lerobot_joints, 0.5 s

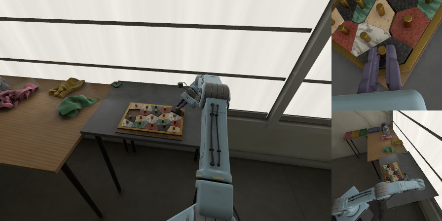R joints 37 64 5 54 -6 127 2, 611 -228 887, -6 85 -53, 100 7 0, 12. Torso joints 449. Base. Head -27 40. Camera 16 146 1447, 68 -35 -64, -45 -89 0
{"j1.pos": 36.8, "j2.pos": 63.7, "j3.pos": 4.9, "j4.pos": 54.4, "j5.pos": -5.5, "j6.pos": 126.8, "j7.pos": 1.7, "grip.pos": 16, "t1.pos": 449.2, "forward.pos": 0.0, "left.pos": 0.0, "turn_left.pos": 0.0, "pan.pos": -26.9, "tilt.pos": 40.0}

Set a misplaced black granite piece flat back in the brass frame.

{"j1.pos": 31.5, "j2.pos": 60.5, "j3.pos": 7.5, "j4.pos": 47.6, "j5.pos": -17.6, "j6.pos": 131.9, "j7.pos": -3.0, "grip.pos": 10, "t1.pos": 449.2, "forward.pos": 0.0, "left.pos": 0.0, "turn_left.pos": 0.0, "pan.pos": -26.9, "tilt.pos": 40.0}
